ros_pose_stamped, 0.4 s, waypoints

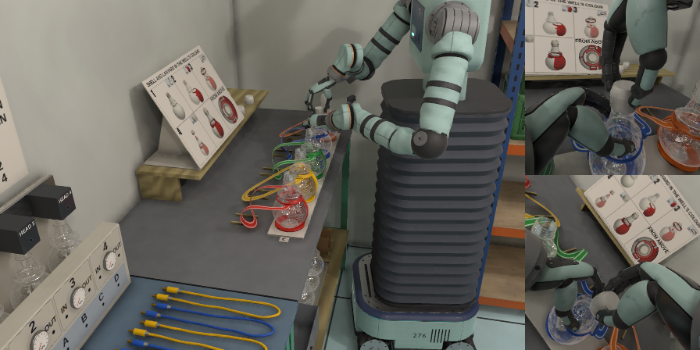R 372 20 976, 1 0 -100, 100 1 1, 27, tips 11 19 104, 20 57 105, 6 60 105. L 373 22 918, -1 -77 -64, -99 8 -9, 44, tips 14 -10 105, 20 -62 105, 6 -70 105. Base. Camera 397 1649 1596, 9 -88 -47, -100 -8 -5
right_pose: {position: {x: 0.3717, y: 0.0199, z: 0.9764}, orientation: {x: 0.703, y: 0.711, z: 0.003, w: 0.001}}
right_gripper: {position: 0.0271}
right_thumb: {thumb_x: 0.0110, thumb_y: 0.0191, thumb_z: 0.1041}
right_index: {index_x: 0.0202, index_y: 0.0573, index_z: 0.1050}
right_middle: {middle_x: 0.0055, middle_y: 0.0604, middle_z: 0.1051}
left_pose: {position: {x: 0.3735, y: 0.0219, z: 0.9183}, orientation: {x: 0.598, y: -0.679, z: 0.316, w: 0.285}}
left_gripper: {position: 0.0435}
left_thumb: {thumb_x: 0.0142, thumb_y: -0.0099, thumb_z: 0.1048}
left_index: {index_x: 0.0199, index_y: -0.0621, index_z: 0.1049}
left_middle: {middle_x: 0.0057, middle_y: -0.0700, middle_z: 0.1047}
base: {forward: 0.0000, left: 0.0000, turn_left: 0.000}

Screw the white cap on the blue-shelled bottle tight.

right_pose: {position: {x: 0.3725, y: 0.0194, z: 0.9758}, orientation: {x: 0.705, y: 0.709, z: 0.002, w: 0.002}}
right_gripper: {position: 0.0126}
right_thumb: {thumb_x: 0.0159, thumb_y: 0.0392, thumb_z: 0.0981}
right_index: {index_x: 0.0187, index_y: 0.0485, index_z: 0.1028}
right_middle: {middle_x: 0.0051, middle_y: 0.0482, middle_z: 0.1014}
left_pose: {position: {x: 0.3748, y: 0.0210, z: 0.9172}, orientation: {x: 0.599, y: -0.679, z: 0.316, w: 0.284}}
left_gripper: {position: 0.0285}
left_thumb: {thumb_x: 0.0141, thumb_y: -0.0299, thumb_z: 0.1017}
left_index: {index_x: 0.0189, index_y: -0.0538, index_z: 0.1032}
left_middle: {middle_x: 0.0048, middle_y: -0.0640, middle_z: 0.1038}
base: {forward: 0.0000, left: -0.0001, turn_left: 0.000}
